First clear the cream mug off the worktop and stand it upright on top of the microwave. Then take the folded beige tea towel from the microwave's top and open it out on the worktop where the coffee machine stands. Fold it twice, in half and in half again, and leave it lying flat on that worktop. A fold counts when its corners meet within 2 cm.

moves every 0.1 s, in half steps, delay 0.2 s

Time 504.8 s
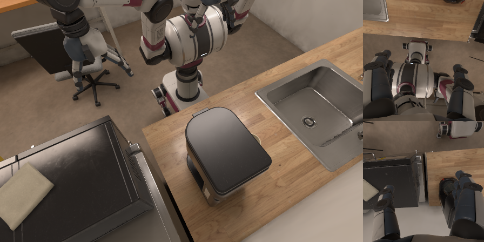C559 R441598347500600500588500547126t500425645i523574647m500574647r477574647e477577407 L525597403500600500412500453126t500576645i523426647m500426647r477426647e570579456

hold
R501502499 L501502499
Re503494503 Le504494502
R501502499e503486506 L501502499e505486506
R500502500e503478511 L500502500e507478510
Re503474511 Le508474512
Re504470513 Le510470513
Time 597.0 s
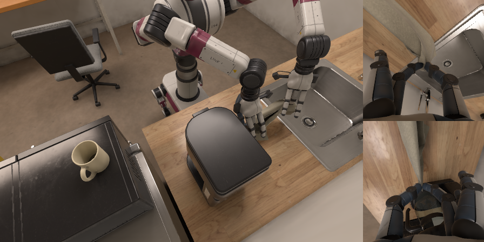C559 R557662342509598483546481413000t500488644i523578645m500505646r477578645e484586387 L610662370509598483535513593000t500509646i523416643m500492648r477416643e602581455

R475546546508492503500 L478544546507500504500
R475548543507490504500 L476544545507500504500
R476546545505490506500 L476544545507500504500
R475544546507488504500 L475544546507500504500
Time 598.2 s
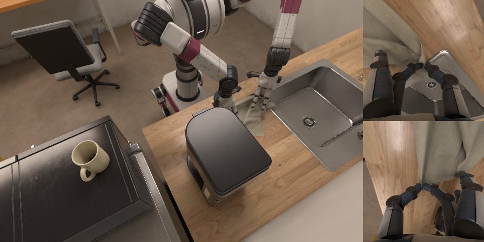C559 R541689372501600497566497425000t500488644i523578645m500505646r477578645e478584386 L594690400501600497534502594000t500509646i523416643m500492648r477416643e600576459

R478518543503476503500 L476526545e475490494
R485510528 L485516528e485494495
L495506510501500501500e496498498
Li500495497
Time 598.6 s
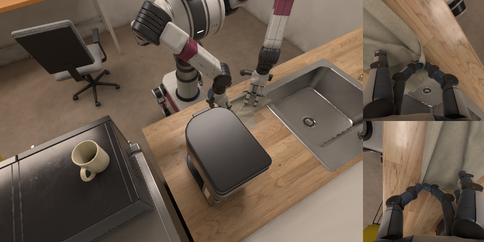C559 R536694381500600499577499436000t500488644i523578645m500505646r477578645e476583386 L590695409501600499534501594000t500509646i523416643m500492648r477416643e595574458

R500500500500498500500
hold
Lt500482491m500528485r500497498
Lt500489494i500496497m500519490r500493496
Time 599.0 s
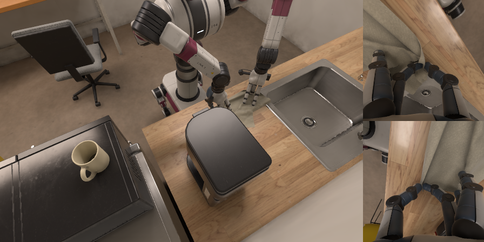C559 R535694383500600500580500440000t500488644i523578645m500505646r477578645e476583386 L588696411500600500534500594000t500509646i523414642m500492648r477416643e594573457

Lt500505498i500492494m500499496r500486490
Lt500517499i500487489m500483499r500481485
Lt500520499i500487489m500480499r500485488
Lt500518500i500489491m500481501r500489491
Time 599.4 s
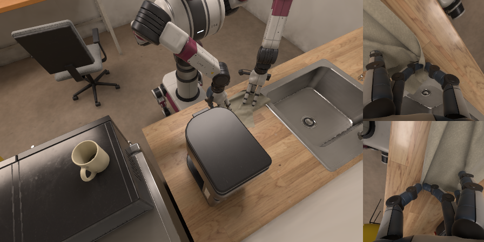C559 R535694383500600500580500440000t500488644i523578645m500505646r477578645e476583386 L588696411500600500534500594001t500511645i523409639m500492646r477410639e594573457

Lt500509500m500491500
Lr500496496
L500496500i500498498
L503470500
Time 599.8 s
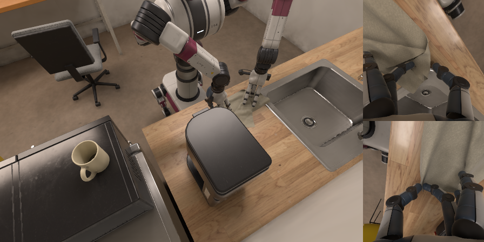C559 R535694383500600500580500440000t500488644i523578645m500505646r477578645e476583386 L588696411500600500534500594038t500529645i523398630m500473646r477398630e594573457

L506440500500502500500
L507440496500510500500
L506458492500522500500
L503474486501532499500
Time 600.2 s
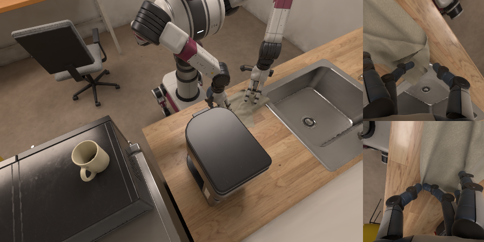C559 R535694383500600500580500440000t500488644i523578645m500505646r477578645e476583386 L589688411500600499536500593038t500529645i523398629m500473646r477398629e595570462

L503480486501536499500
L502484484500538500500
L502486484501536501500
L502486482500536500500
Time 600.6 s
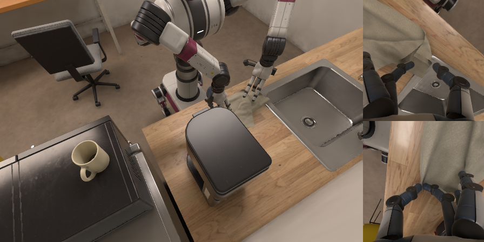C559 R535694383500600500580500440000t500488644i523578645m500505646r477578645e476583386 L590682409500600500557500582038t500529645i523398629m500473646r477398629e598569466

L502486482500538500500
L502484482500538500500
L503486483500536500500
L503486483500536500500
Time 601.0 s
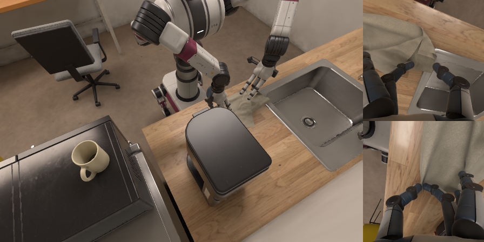C559 R535694383500600499580500440000t500488644i523578645m500505646r477578645e476583386 L590679405500600500577500563038t500529645i523398629m500473646r477398629e602572466

L500486483500538500500
L502484482500538500500
L502486482500536500500
L502486482500536500500
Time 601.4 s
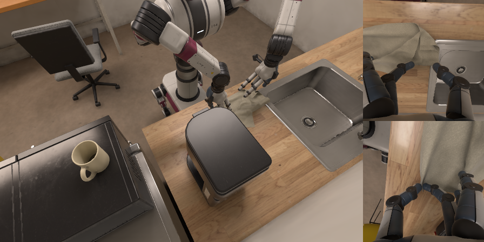C559 R535694383500600499580500440000t500488644i523578645m500505646r477578645e476583386 L591676401500600500592500539038t500529645i523398629m500473646r477398629e606575466

L502486482500538500500
L500484483500538500500
L500486483500536500500
L503486483500536500500
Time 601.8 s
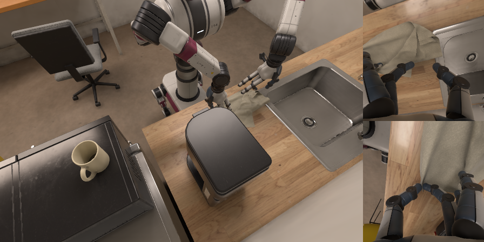C559 R535694383500600499580500440000t500488644i523578645m500505646r477578645e476583386 L591673397500600500599500512038t500529645i523398629m500473646r477398629e608577465

L502486482500538500500
L502486482500538500500
L502486482500536500500
L502486482499536499500
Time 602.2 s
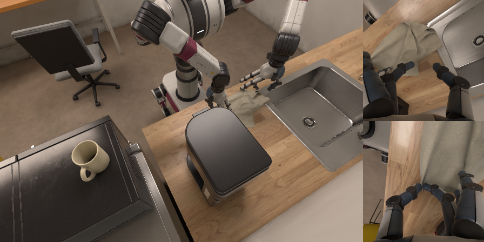C559 R535694383500600499580500440000t500488644i523578645m500505646r477578645e476583386 L591670393500600500599500484038t500529645i523398629m500473646r477398629e610580464

L500486483500536500500
L500484483500538500500
L502486482500538500500
L502486482500536500500
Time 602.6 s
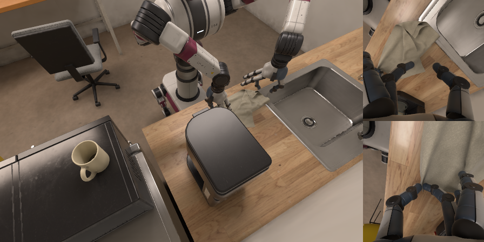C559 R535694383500600499580500440000t500488644i523578645m500505646r477578645e476583386 L592667390500600500592500461038t500529645i523398629m500473646r477398629e611582462

L502486482500536500500
L503486483500538500500
L502486484500536500500
L500490489497522500500
